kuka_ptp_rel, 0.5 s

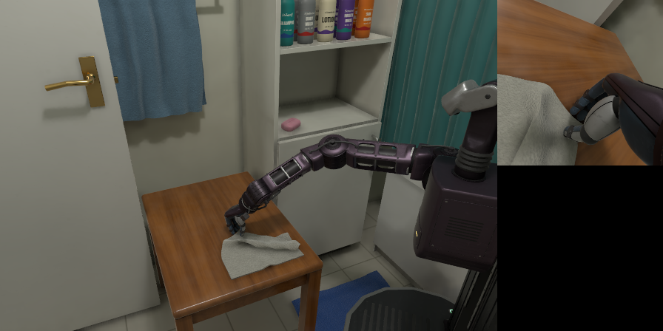R joints 90 7 -117 57 -110 53 -105, 652 -17 513, -6 1 -100, 98 -16 -6, 16, tips 12 16 105, 18 46 106, 4 45 105, -10 44 102, -24 42 92. Torso joints 294. Camera 239 829 1299, 34 -80 -49, -92 -38 -2

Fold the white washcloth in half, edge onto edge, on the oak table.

PTP_REL {A1 -0.08, A2 -0.04, A3 0.01, A4 -0.18, A5 0.02, A6 -0.07, A7 -0.12}
GRIP(0.0)
SET_thumb({thumb_x 0.7, thumb_y 12.6, thumb_z -2.3})
SET_index({index_x -0.4, index_y -5.9, index_z -1.7})
SET_middle({middle_x 0.0, middle_y -4.6, middle_z 0.2})
SET_ring({ring_x 0.0, ring_y -3.2, ring_z 0.1})
